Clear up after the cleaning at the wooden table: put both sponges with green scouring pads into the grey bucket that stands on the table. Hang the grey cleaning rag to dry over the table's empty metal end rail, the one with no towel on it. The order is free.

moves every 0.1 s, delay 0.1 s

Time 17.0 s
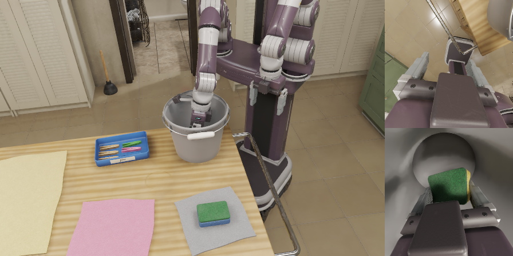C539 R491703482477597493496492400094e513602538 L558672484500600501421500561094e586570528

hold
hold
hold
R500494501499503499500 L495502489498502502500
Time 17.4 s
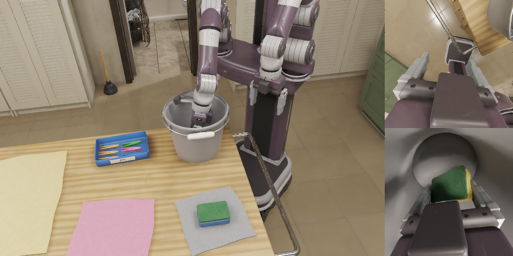C539 R491703482477597493496492400094e513602538 L558672484500600501421500561094e586570528

R499489502498506499500 L490505475496504505500
R498485503498508499500 L486508463495506507500
R498483503497510498500 L483509455493508508500
R498482503497510498500 L480510450492509509500
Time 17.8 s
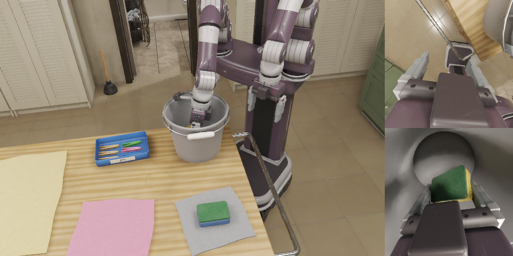C539 R490698482478597492484489402094e512598541 L552676469491599495426497568094e582573519

R498482503497510499500 L479510449492508510500
R498482503497511499500 L477510450491508510500
R497482504497511498500 L475510451491508510500
R497482504497511498500 L473510453491509510500
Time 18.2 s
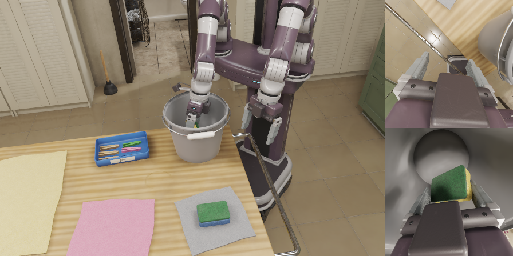C539 R489691483478597491471485406094e512594544 L543680451478597488435494576094e578581504

R497482504497511498500 L471511453491509510500
R498482504498510498500 L469511454491508510500
R497482504498510498500 L468511455491508510500
R497482504497511498500 L468511456491508510500
